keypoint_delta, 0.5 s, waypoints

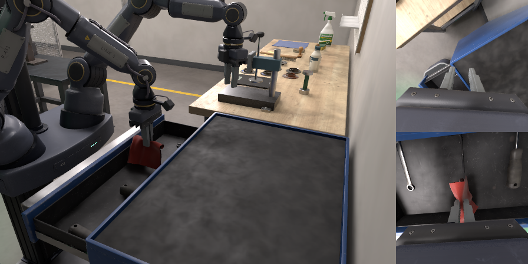R -154 475 845, 0 100 0, -42 0 -91, 7. L 118 332 1014, 0 100 0, 48 0 -88, 30. Camera 572, 1 46 89, 100 -1 0

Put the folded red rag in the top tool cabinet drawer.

R523560552499499497504499504 L500500500
